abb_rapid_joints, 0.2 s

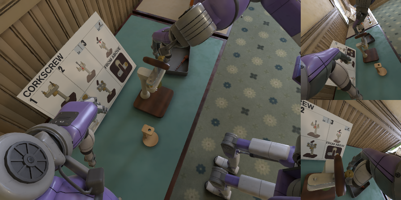R joints 147 21 -95 100 -105 101 -75, 552 -41 238, 0 1 -100, 86 -51 0, 19, tips 14 29 124, 24 63 126, 6 63 125, -10 41 57. L joints 126 52 -47 74 103 -103 -33, 545 290 328, 0 0 -100, -46 89 0, 96, tips 15 12 123, 24 -105 124, 6 -106 125, -10 -40 66. Torso joints 305. Camera 375 329 702, 25 -40 -88, -88 -48 -3
T_ROB_R: MoveAbsJ [146.6,21.2,-94.7,99.9,-104.6,100.5,-75.0], vmax, fine, tool0;
T_ROB_R: g_MoveTo 19.1;
T_ROB_R: Set_thumb [13.8,29.0,124.0];
T_ROB_R: Set_index [24.0,63.0,125.7];
T_ROB_R: Set_middle [6.1,63.2,125.1];
T_ROB_R: Set_ring [-9.9,41.2,57.1];
T_ROB_L: MoveAbsJ [125.6,52.3,-47.2,74.2,102.7,-103.0,-33.1], vmax, fine, tool0;
T_ROB_L: g_MoveTo 96.0;
T_ROB_L: Set_thumb [14.9,12.1,123.0];
T_ROB_L: Set_index [23.9,-105.4,124.4];
T_ROB_L: Set_middle [6.4,-106.0,125.4];
T_ROB_L: Set_ring [-10.1,-40.4,66.1];
Set_torso [304.6];

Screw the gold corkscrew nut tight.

T_ROB_R: MoveAbsJ [146.7,19.7,-95.1,98.3,-103.8,102.8,-72.1], vmax, fine, tool0;
T_ROB_R: g_MoveTo 19.0;
T_ROB_R: Set_thumb [13.3,28.3,124.0];
T_ROB_R: Set_index [24.0,64.0,125.7];
T_ROB_R: Set_middle [5.6,63.6,125.1];
T_ROB_R: Set_ring [-9.9,40.2,58.5];
T_ROB_L: MoveAbsJ [125.6,52.3,-47.2,74.3,102.8,-103.0,-33.0], vmax, fine, tool0;
T_ROB_L: Set_thumb [14.7,12.6,123.4];
T_ROB_L: Set_index [23.8,-105.7,124.7];
T_ROB_L: Set_middle [6.3,-106.0,125.4];
T_ROB_L: Set_ring [-10.1,-40.4,66.2];
